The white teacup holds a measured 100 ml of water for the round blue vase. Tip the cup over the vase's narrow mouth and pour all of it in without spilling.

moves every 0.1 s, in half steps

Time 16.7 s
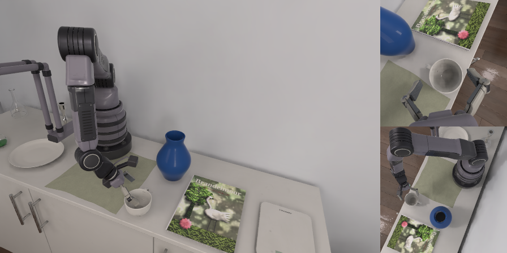C530 R469639385556581519533500406092

R496462500
R498480500
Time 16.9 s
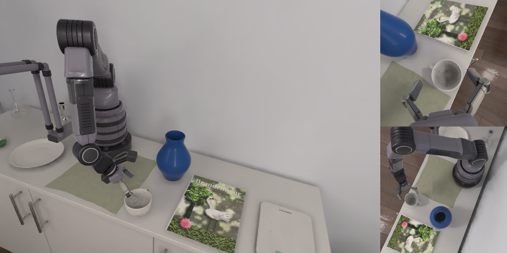C530 R469636385556581520534500406092

R500492500
hold
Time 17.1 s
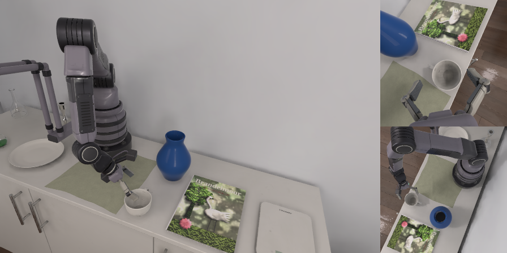C530 R469635385556581520533500406092

hold
hold
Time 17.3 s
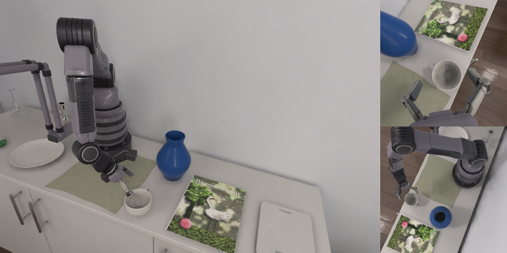C530 R469635385556581520534500406092

hold
hold
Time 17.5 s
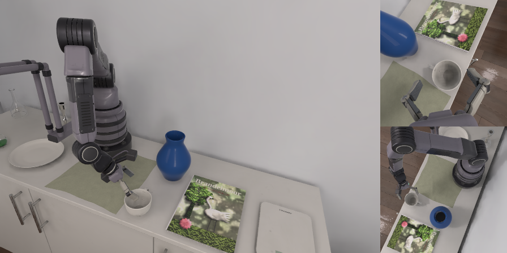C530 R469635385556581520534500406092

hold
hold
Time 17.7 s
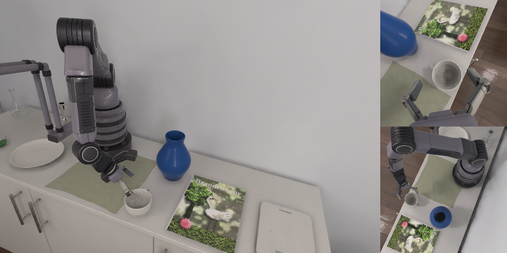C530 R469635385556581520534500406092

hold
hold
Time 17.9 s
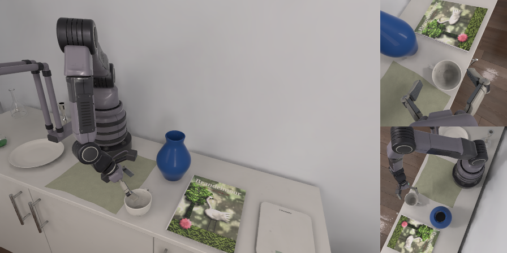C530 R469635385556581520534500406092

hold
hold
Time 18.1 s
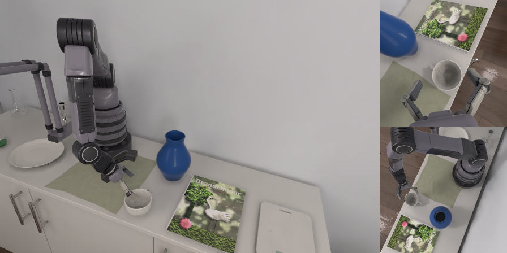C530 R469635385556581520534500406092

hold
hold
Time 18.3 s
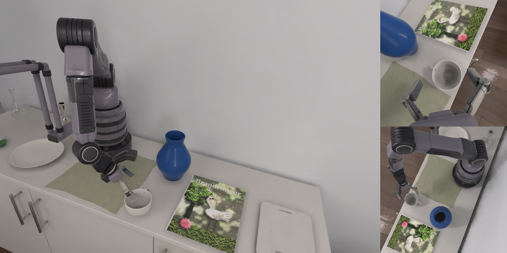C530 R469635385556581520534500406092

hold
hold
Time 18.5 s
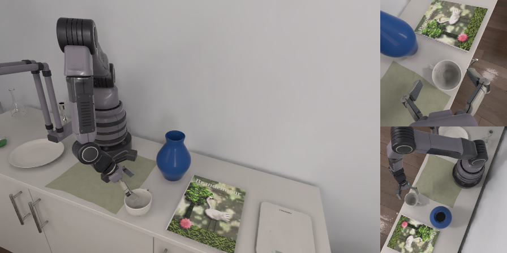C530 R469635385556581520534500406092

done
